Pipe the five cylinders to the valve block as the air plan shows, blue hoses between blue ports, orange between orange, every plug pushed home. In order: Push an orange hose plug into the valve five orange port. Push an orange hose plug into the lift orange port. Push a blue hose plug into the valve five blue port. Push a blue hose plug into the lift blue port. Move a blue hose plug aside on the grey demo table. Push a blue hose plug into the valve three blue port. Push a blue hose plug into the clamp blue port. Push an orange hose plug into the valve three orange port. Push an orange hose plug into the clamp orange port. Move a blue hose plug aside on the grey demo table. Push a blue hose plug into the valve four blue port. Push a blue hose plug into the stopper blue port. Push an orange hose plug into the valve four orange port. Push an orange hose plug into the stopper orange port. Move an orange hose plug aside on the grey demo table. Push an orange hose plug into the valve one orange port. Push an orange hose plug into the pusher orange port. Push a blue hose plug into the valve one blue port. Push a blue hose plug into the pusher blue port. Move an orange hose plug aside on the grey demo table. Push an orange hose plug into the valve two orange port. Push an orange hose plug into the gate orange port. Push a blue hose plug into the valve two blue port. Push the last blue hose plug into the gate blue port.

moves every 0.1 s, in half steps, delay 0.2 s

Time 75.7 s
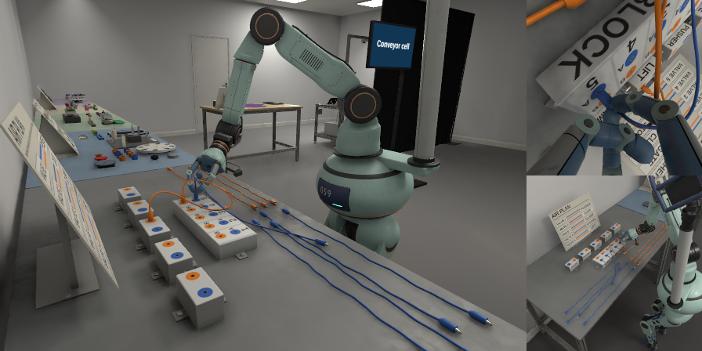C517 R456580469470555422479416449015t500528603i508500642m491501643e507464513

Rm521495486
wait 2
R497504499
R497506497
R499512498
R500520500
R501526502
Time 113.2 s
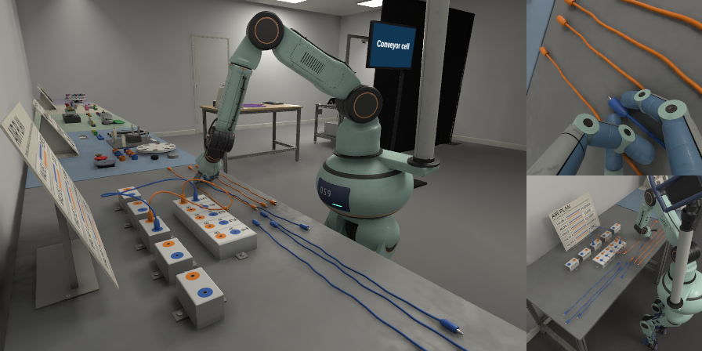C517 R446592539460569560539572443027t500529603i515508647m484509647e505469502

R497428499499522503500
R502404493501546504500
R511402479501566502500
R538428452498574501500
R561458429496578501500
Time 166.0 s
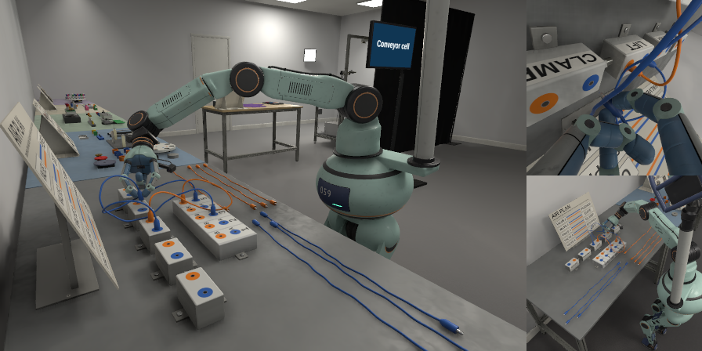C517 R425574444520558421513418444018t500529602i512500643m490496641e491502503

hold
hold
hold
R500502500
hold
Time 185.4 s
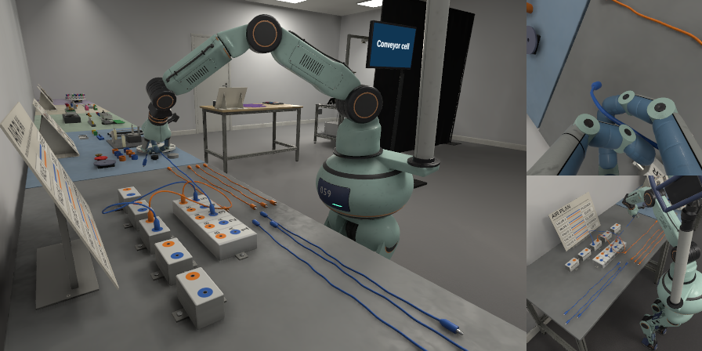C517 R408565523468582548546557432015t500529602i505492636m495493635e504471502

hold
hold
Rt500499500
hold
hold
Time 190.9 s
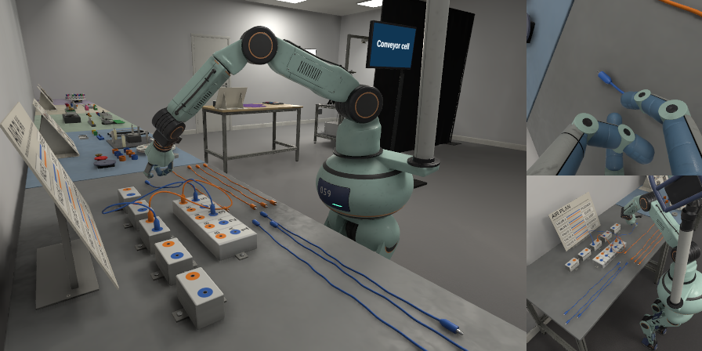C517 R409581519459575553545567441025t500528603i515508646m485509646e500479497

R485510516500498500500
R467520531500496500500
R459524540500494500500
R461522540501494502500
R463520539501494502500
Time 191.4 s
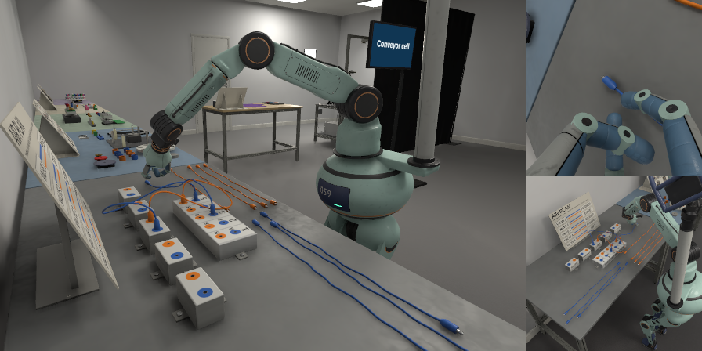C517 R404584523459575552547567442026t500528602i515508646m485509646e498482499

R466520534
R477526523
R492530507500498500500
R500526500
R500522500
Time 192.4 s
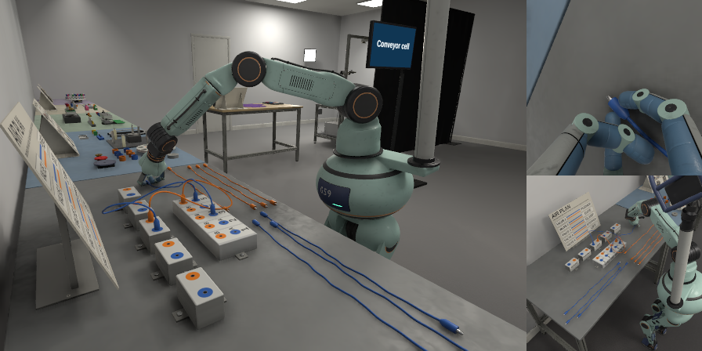C517 R397594532456574551549567444023t500528602i514506645m486506645e493495505

Ri503513503m494512504
Ri491502500m507501501
Ri480491488m519492489
Rm518492489
Ri484496490m516496491
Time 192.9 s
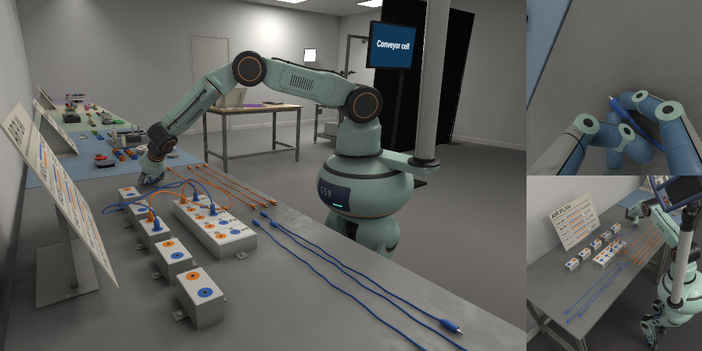C517 R397593531456574551548567444021t500528602i512506647m488506647e493494505

Ri485501492m514501493
Ri485502493
Rt500500499
hold
hold
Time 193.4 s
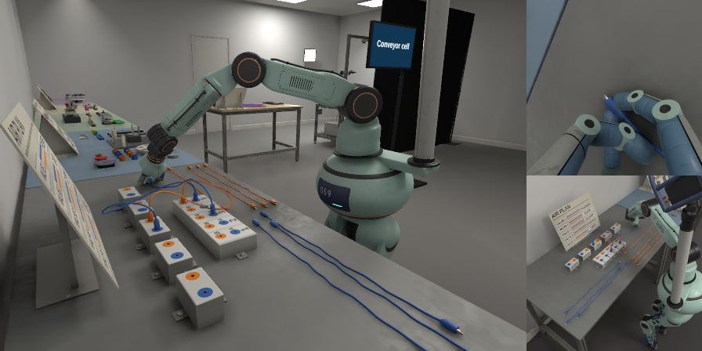C517 R397595532456574551548567444018t500528602i511502644m488502645e493495505

hold
Ri482494487m520493487
Rt500500501i481493487
R500500500i482494488
Ri482498490m519497489
Rm518498490
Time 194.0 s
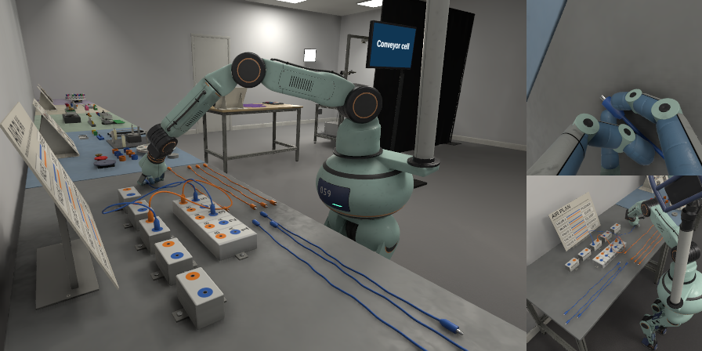C517 R397595532456574551549567444018t500528602i511498642m488499643e493495505

hold
Rt500500499
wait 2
Ri486500494m514500495
Rt500500501i480496487m521496487
Rm521496486
hold
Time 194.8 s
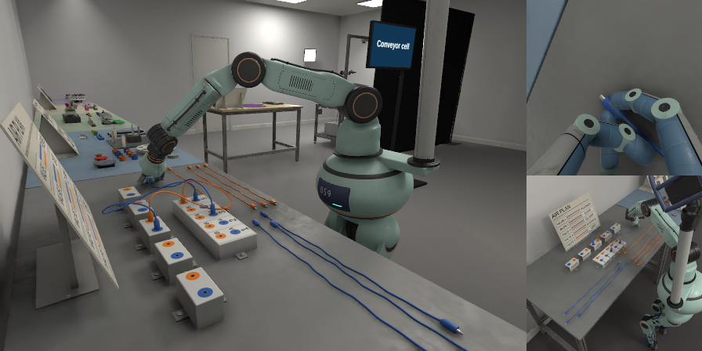C517 R397595532456574551549567444018t500528602i511498643m488499643e493495505

Ri480498487m520497487
Ri480499488m519498488
hold
hold
hold
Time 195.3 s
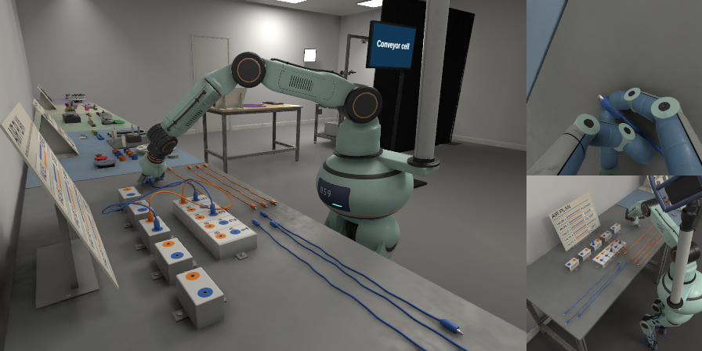C517 R397595532456574551549567444018t500528603i511496641m489498642e493495505

R500474500499500503500
R500444500498502505500
R501414497493510505500
R502400495487520505500
R503388486479524506500
R507384478474526503500
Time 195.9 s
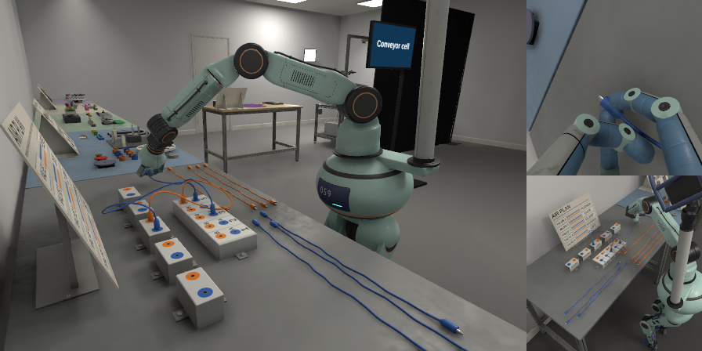C517 R397584531456574550545567441018t500528602i511497641m489498642e495487505

R511382471469524503500
R513384465467520504500
R514386463465518502500
R513388461462516501500
R514388457460512500500
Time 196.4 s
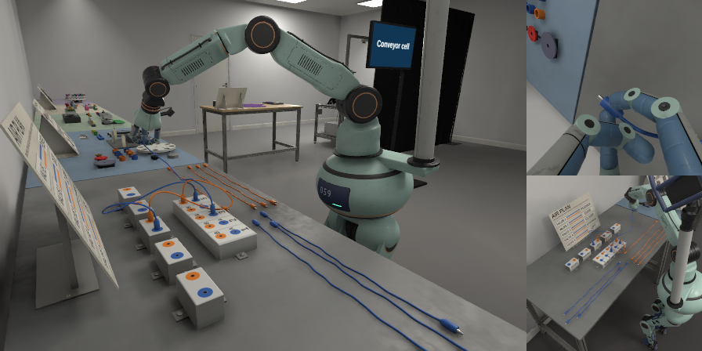C517 R399553524461583540527551418018t500528603i511496641m489498641e504469506

R518394451460508500500
R523412436458502496500
R530434419457496492500
R533470403455492487500
R534504396454488480500
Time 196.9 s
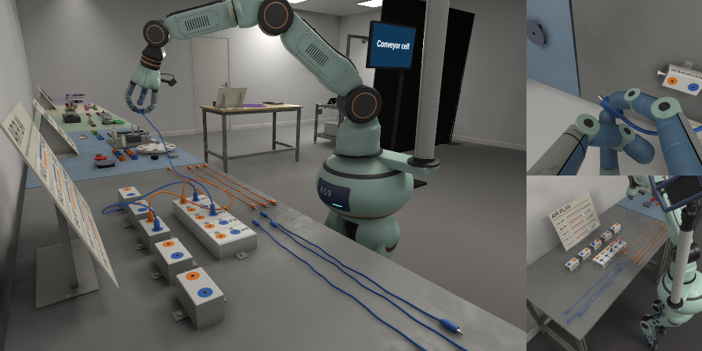C517 R404526510463592511518519403018t500528602i511496641m489498641e513457508

R534532396453486477500
R533544398454486474500
R535550398452486473500
R534552400451486471500
R533558403449486472500
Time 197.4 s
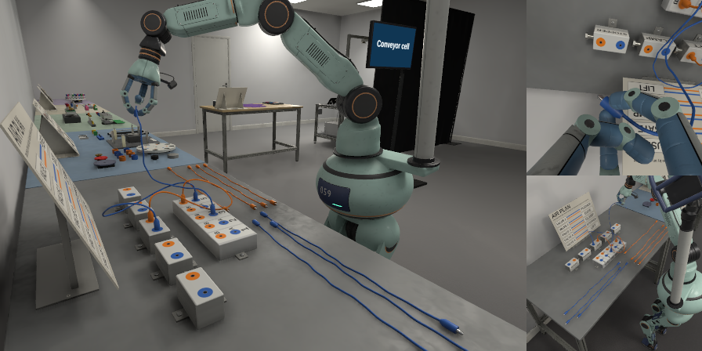C517 R413527482480593469526475407018t500528603i511496641m489498641e512458507

R531568405449488472500
R528580415448490470500
R524594427450492469500
R515604448468496478500
R510606464486496484500
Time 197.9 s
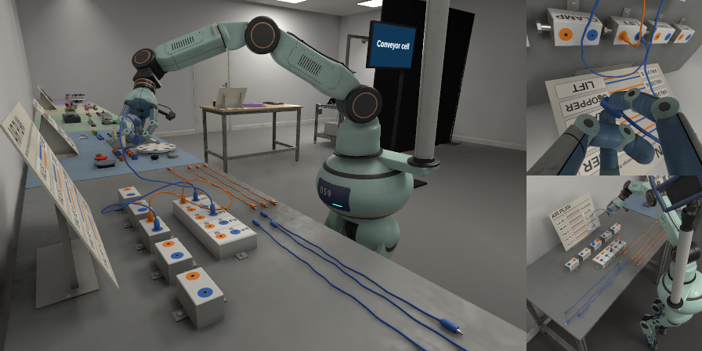C517 R422542455506571430523431432018t500528602i511496641m489498641e501474506

R509596478494496489500
R505586485500498494500
R501568491501500496500
R502550493
R501528497499500498500
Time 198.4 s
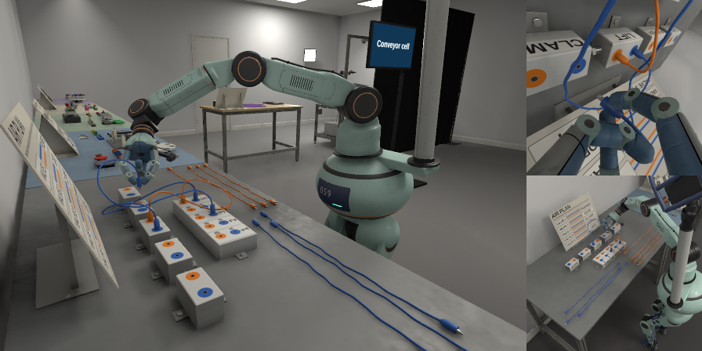C517 R425567445518558421515419443018t500528603i511496641m489498641e493496504

hold
R500502500
hold
hold
R501510497495500498500
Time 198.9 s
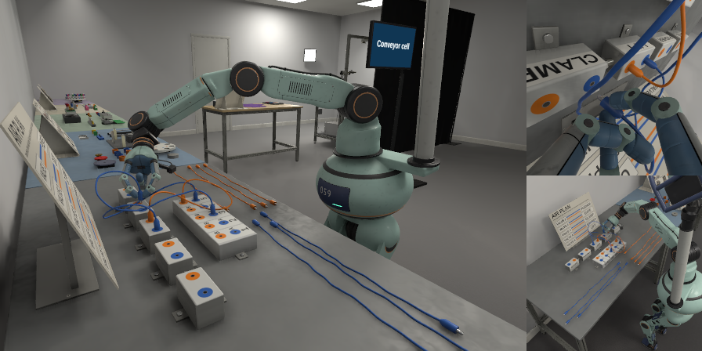C517 R425574444519558421514418444018t500528602i511496641m489498641e491502503

R505520496491502493500
R503516497
R502504499497500499500
R500500500498500501500
hold
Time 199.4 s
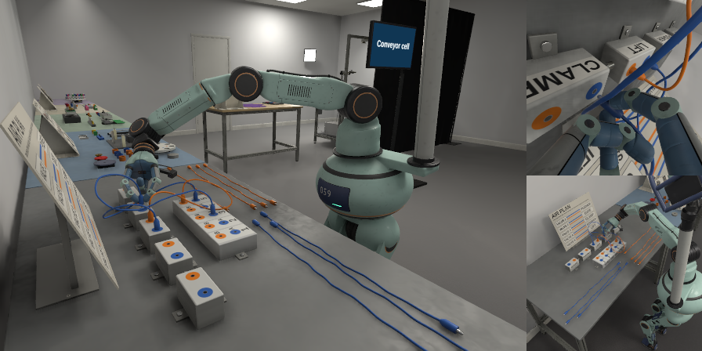C517 R426577443520554418511416447018t500528603i511496641m489498641e491505504

R500502500
R502506499
R502510499
R500512500
R500514500
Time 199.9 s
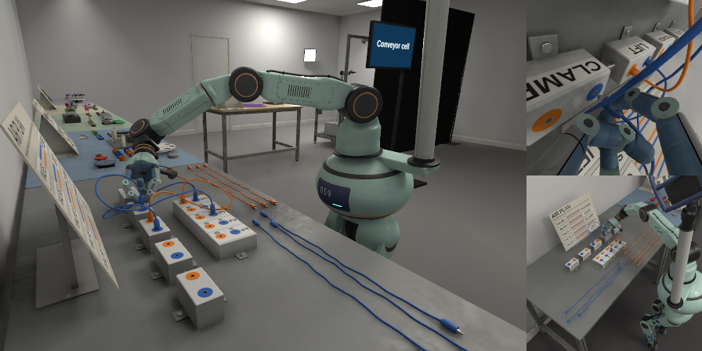C517 R426578443520553418511415448018t500528602i511496641m489498641e491506504

hold
hold
hold
hold
R498508501
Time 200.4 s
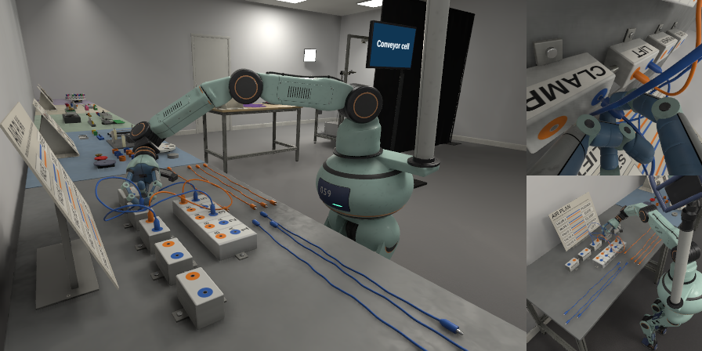C517 R426580443520553418511415448018t500528603i511497641m489498642e490507504

R499514503
R499514503
R500514500
R501508497
R501502496
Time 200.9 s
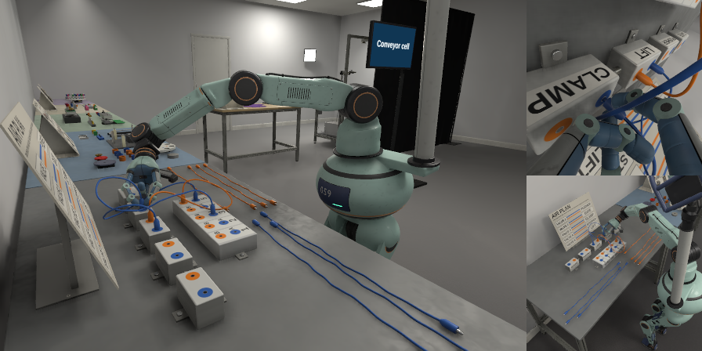C517 R426581444520553418511415448018t500528602i511499642m489500642e490508504

R501500496
hold
hold
hold
Rt500500499i511506500m490506499
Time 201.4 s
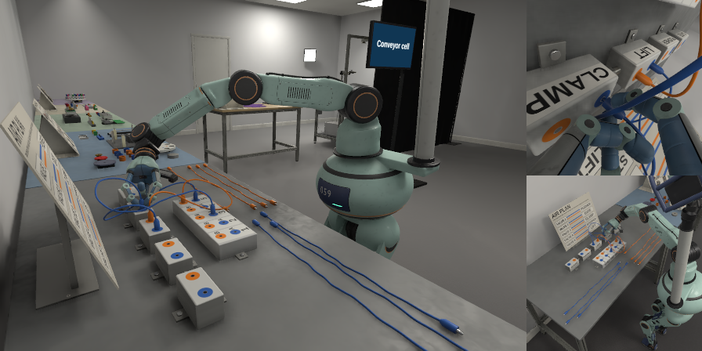C517 R426580444520553418511415448018t500528603i511499641m489500642e490508504

Ri510506499
Ri510506498m490506498
Rt500500501i507506502m494505501
Ri500504505m501503504
Ri494501504m507501504
Ri493501503m507500503
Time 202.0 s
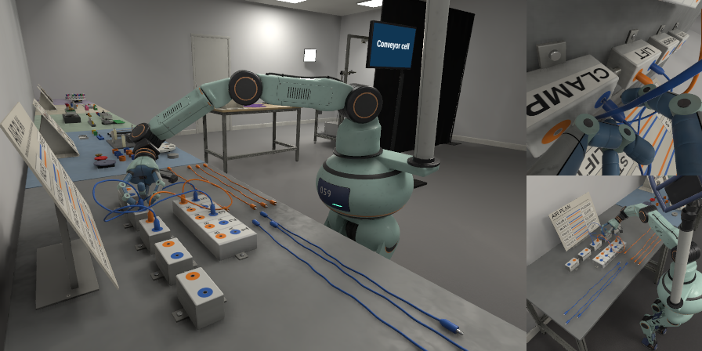C517 R426581443520553418511415448033t500528602i522506641m478507641e490508504

Ri496501502m504500503
Ri498501502
hold
hold
R496490508m501501500
R494480513
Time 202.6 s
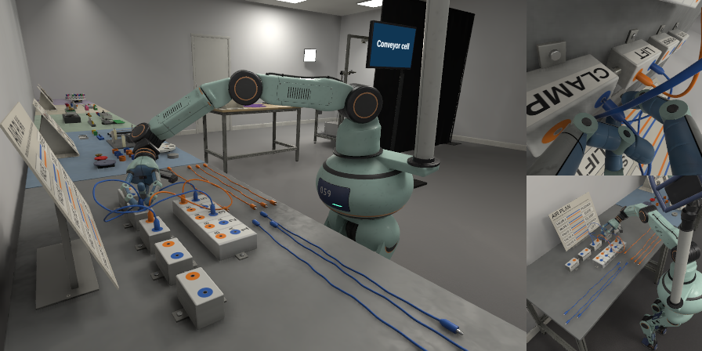C517 R426581444520553418511415448027t500529603i515509647m484508646e490508504

R495484508
hold
hold
hold
Ri492495500m508495500
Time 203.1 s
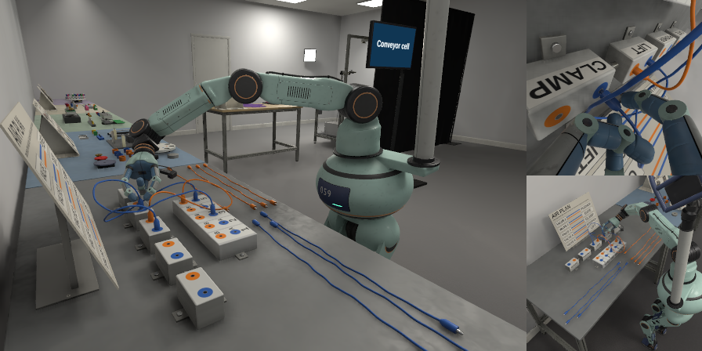C517 R425578445520554418511416448026t500528603i515509647m485509646e490507505

Ri480489488m520488488
Ri480489487m520488487
Ri480489486m509495495
Ri479493486m519492487
R501504502i478495485m521492485
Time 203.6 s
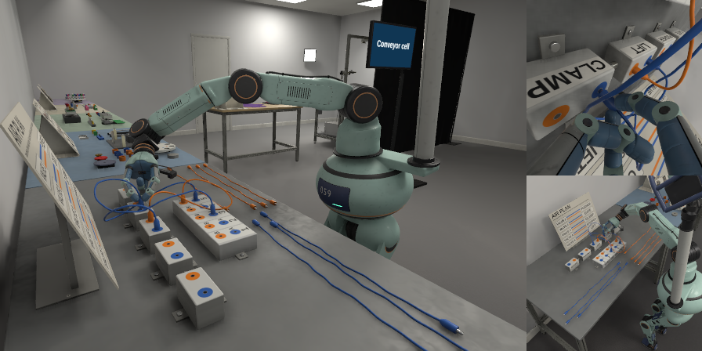C517 R425577445520553418511415448016t500528603i510502644m490503644e490507505

Rt500500499i480495486
Ri480496487
hold
hold
R503506497
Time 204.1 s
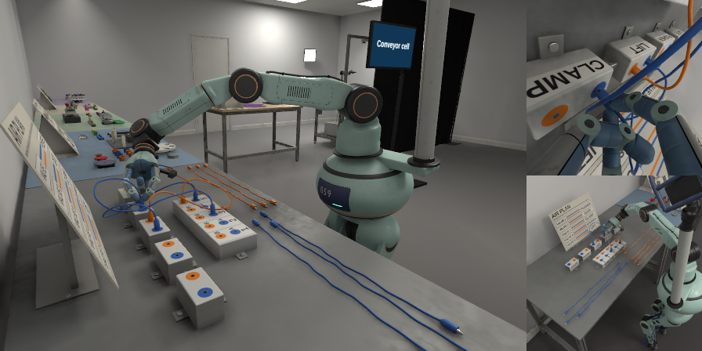C517 R425577445520553418511415448015t500528602i508501643m490501644e490506505

R505506496
R505506496
hold
R502514499
R501522502
R501528504
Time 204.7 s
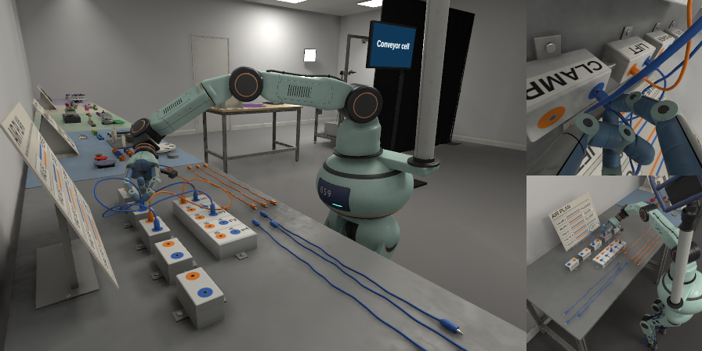C517 R426577445520553418511415448015t500528602i508501643m490501643e491505504

R501532504
R501530502
R501528497
R502516495
R504508492t500500501
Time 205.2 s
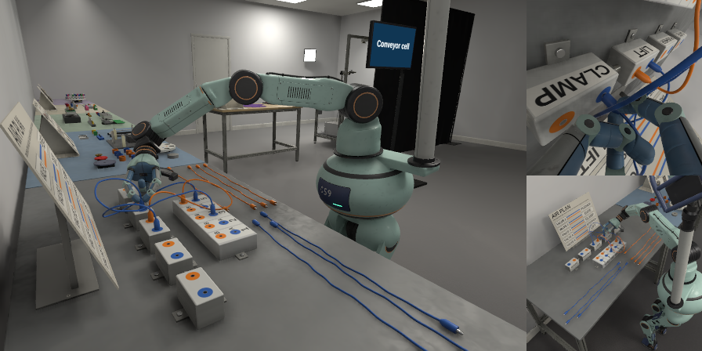C517 R425579446520553417511415449019t500528602i509507644m490508644e490508505

R504506492
hold
hold
hold
R504506492
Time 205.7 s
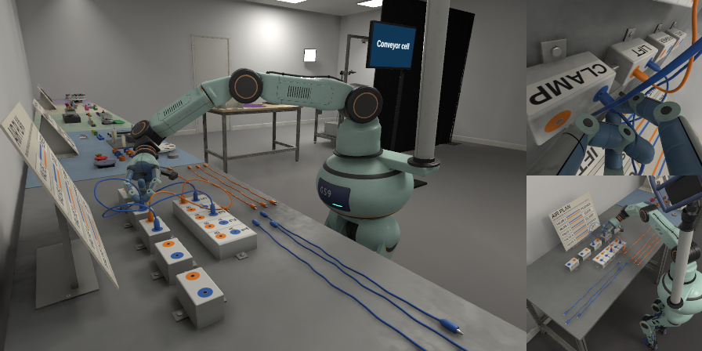C517 R426579445520553418511415448017t500528603i508504643m490505644e490507505

R505504490
R504510494
R503520501
R501528504
R501532502
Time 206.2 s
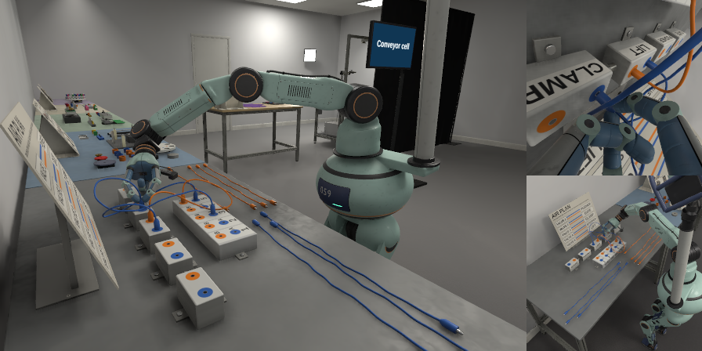C517 R426578444520553418511415448016t500528603i508502643m490503643e491506504

R500528500
hold
R503512497
R504502494
R502502495
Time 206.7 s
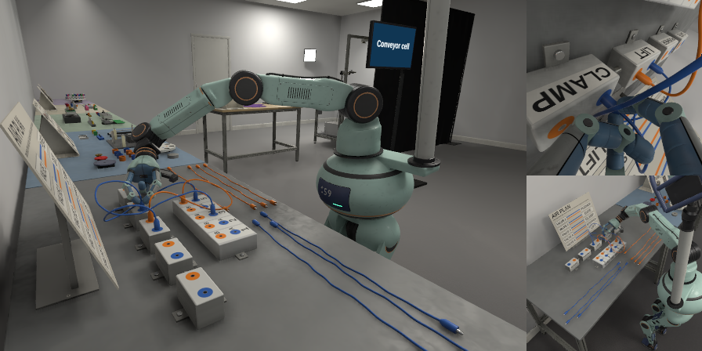C517 R426580445520553417511415448019t500528603i508507643m490508644e490508505

hold
hold
R502508499
hold
hold
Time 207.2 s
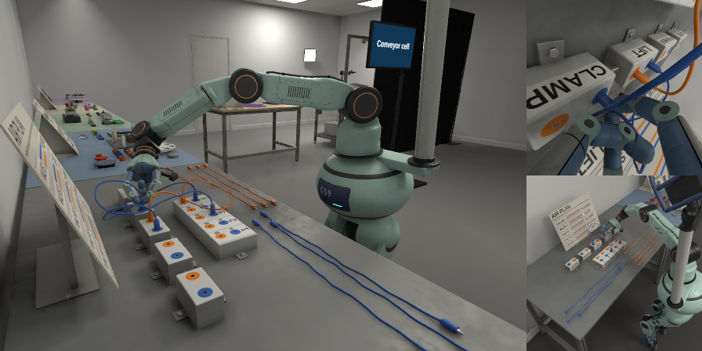C517 R426579444520553418511415448016t500528603i508502643m490503643e490507504

Ri498501498m505499495
Ri510506499m490506499
hold
Ri510505498m490505498
Rt500500499i506504502m495503501
Ri500501504m502501503
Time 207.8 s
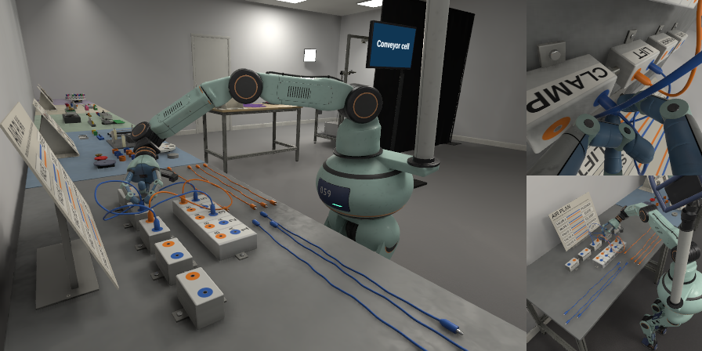C517 R426580444520553418511415448025t500528603i514506642m484507642e490507504

Ri496499503m506499503
Ri496499503m506499503
hold
Rt500500501
hold
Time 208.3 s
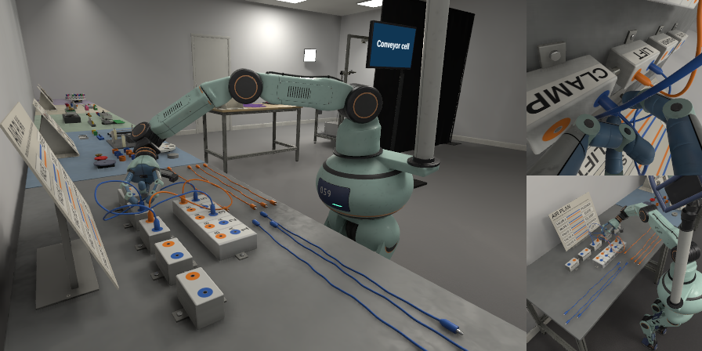C517 R426580444520553418511415448028t500528602i516509645m483509645e490507504

hold
R491480529m500500501
R485456557
R485424557i499500500
R490404538
R496402518
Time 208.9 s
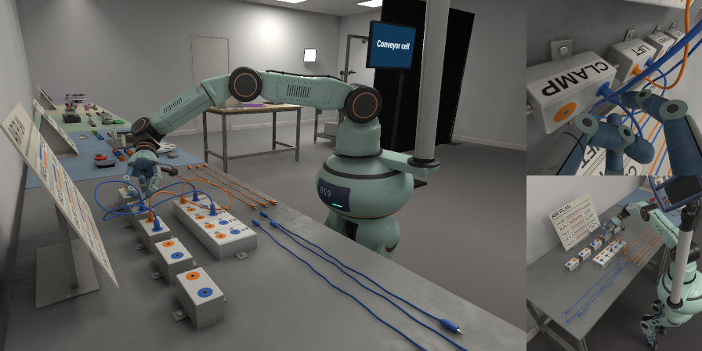C517 R424576450520554418511416448027t500529603i516509646m485509647e490505507

R498414507
R500450500
R499484498
hold
hold
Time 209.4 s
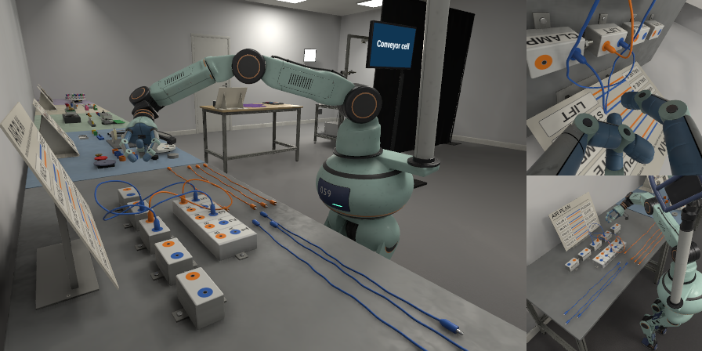C517 R423554456520554418511416447026t500528603i515509646m485509647e493492510

R510468505501502497500
R523440511503508490500
R551450522511524472500
R574478533519542453500
R584494537522550443500
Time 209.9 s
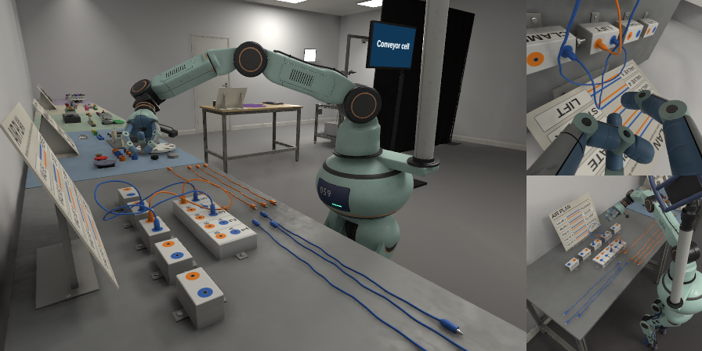C517 R425547456519554418507416446026t500528603i515509646m485509647e496485510

R585502539524550442500
R584506537524550442500
R584508537524550442500
R584508537525550442500
R582510538525550440500
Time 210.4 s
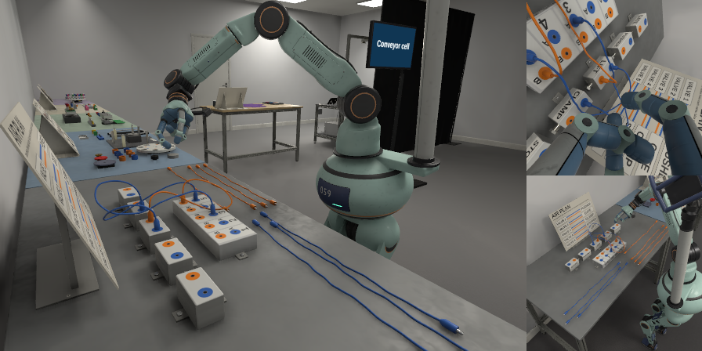C517 R447545465512561421444439445026t500529603i515509646m485509647e512458512

R582512538523552440500
R582514538524552442500
R582518538525552442500
R579524535523550440500
R576534534523550440500
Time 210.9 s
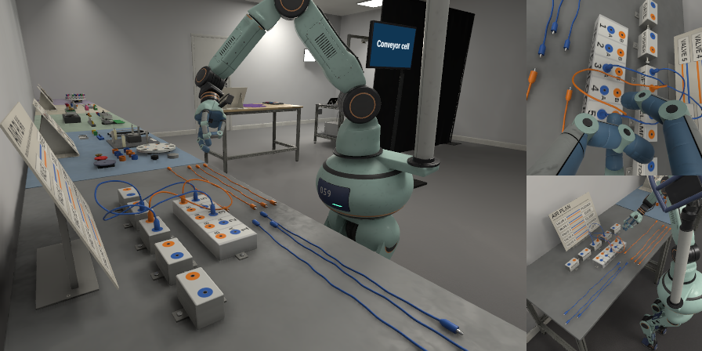C517 R470548475511570429403492477026t500528603i515509646m485509647e526445513

R570542534524550442500
R562554529524550442500
R553566523524552442500
R541576519524552442500
R529582515524550442500
